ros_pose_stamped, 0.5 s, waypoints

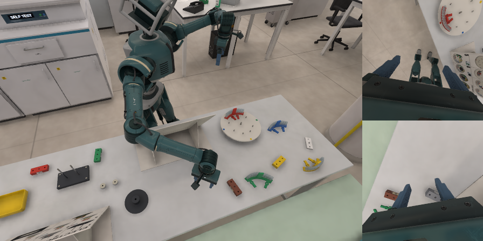R 493 -501 101, 0 1 -100, -100 6 0, 62. L 396 132 359, 0 0 -100, 0 -100 0, 110. Base. Camera 508 -865 937, -21 62 -76, 94 33 1
right_pose: {position: {x: 0.4934, y: -0.5007, z: 0.1008}, orientation: {x: -0.686, y: 0.728, z: 0.001, w: 0.002}}
right_gripper: {position: 0.0617}
left_pose: {position: {x: 0.3958, y: 0.1315, z: 0.3585}, orientation: {x: 1.000, y: 0.001, z: 0.000, w: 0.001}}
left_gripper: {position: 0.1100}
base: {forward: 0.0000, left: 0.0000, turn_left: 0.000}

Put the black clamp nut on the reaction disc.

right_pose: {position: {x: 0.3264, y: -0.5974, z: 0.0833}, orientation: {x: -0.798, y: 0.602, z: 0.002, w: 0.000}}
left_pose: {position: {x: 0.3957, y: 0.1316, z: 0.3586}, orientation: {x: 1.000, y: 0.001, z: 0.000, w: 0.000}}
